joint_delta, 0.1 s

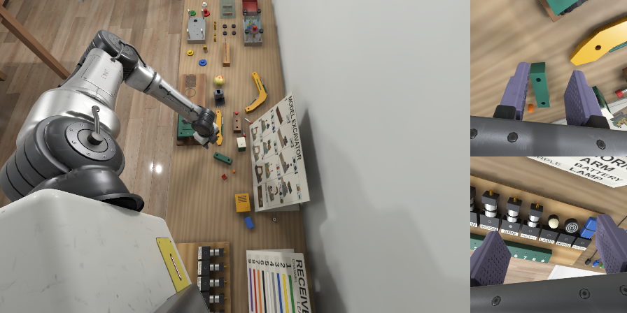R joints -57 2 0 142 0 -86 1, 60 -239 210, -2 -1 -100, 2 -100 1, 94. L joints 28 69 -86 96 53 -42 -27, 281 452 97, 0 0 -100, 94 33 0, 40. Torso joints 614. Base. Head 61 69. Camera 187 49 937, 18 31 -93, 87 -49 0

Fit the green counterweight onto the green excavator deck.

R500500500500500500500500 L475443524474462479647500 B500500500 E499500
